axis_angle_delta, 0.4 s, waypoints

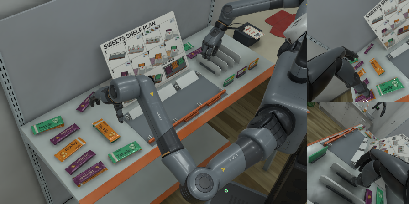R 438 -348 84, 2 5 -100, 34 94 6, 27, tips 17 23 124, 25 67 125, 6 67 125, -13 40 67. L 600 312 252, 0 0 -100, -92 38 0, 96, tips 17 13 122, 29 -106 123, 6 -107 125, -18 -107 121. Base. Camera 119 1020 1194, 28 -63 -73, -90 -44 3

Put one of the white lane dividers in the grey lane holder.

right position: 0.1 0.1 -1.5; gripper: 1.7; thumb: 0.0 0.5 -0.1; index: 0.0 -0.4 -0.1; middle: 0.0 -0.3 -0.1; ring: 0.0 0.0 -0.1
left position: 0.0 0.0 0.0; rotation: 0.28 0.20 0.94 0.1
